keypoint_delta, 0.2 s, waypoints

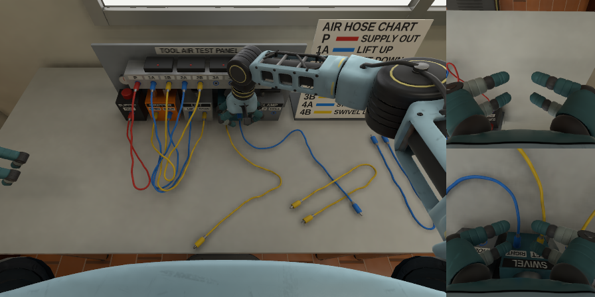R 52 555 422, 0 100 3, -99 0 -12, 27, tips 19 -21 109, 19 22 109, -19 22 109, -19 -22 108. L -449 423 179, 0 100 0, -100 0 0, 28, tips 19 22 109, 19 -22 109, -19 -22 109, -19 22 109. Base. Head 0 60. Camera 613, 0 86 50, 100 0 0

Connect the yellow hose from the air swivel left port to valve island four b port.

R480486426493499521506499468t500499500i500501501m500500500r500500500 L500500499496499501505499501t500501500m500500500r500500500 B500499500 E499499
